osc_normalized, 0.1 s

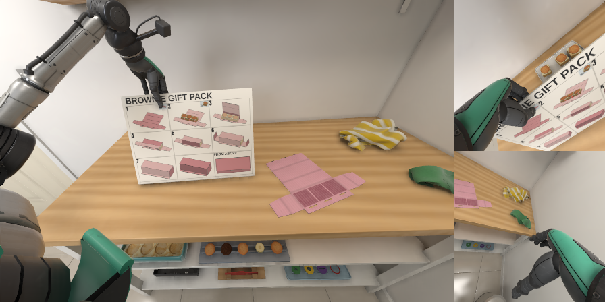R 302 -429 318, 0 0 -100, 100 0 0, 96, tips 15 -12 123, 21 106 124, 4 106 125, -13 107 122, -28 104 102. L 464 464 255, -19 -9 -98, -88 -43 21, 0, tips 16 -43 123, 22 -55 125, 4 -55 124, -12 -57 120, -27 -56 109. Base. Head 28 30. Camera 143 42 414, 69 41 -60, 46 -88 -7

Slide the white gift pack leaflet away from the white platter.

[0.000, 0.000, 0.000, 0.000, 0.000, 0.000, -1.00, 0.000, 0.000, 0.000, 0.000, 0.000, 0.000, 0.000, 0.000, 0.000, 0.000, 0.000, 0.000, 0.000, 0.000, 0.000, -0.042, 0.079, 0.003, 0.000, 0.000, 0.000, 1.00, 0.000, 0.000, 0.000, 0.000, 0.000, 0.000, 0.000, 0.000, 0.000, 0.000, 0.000, 0.000, 0.000, 0.000, 0.000, 0.000, 0.000, 0.000, 0.000, 0.000]
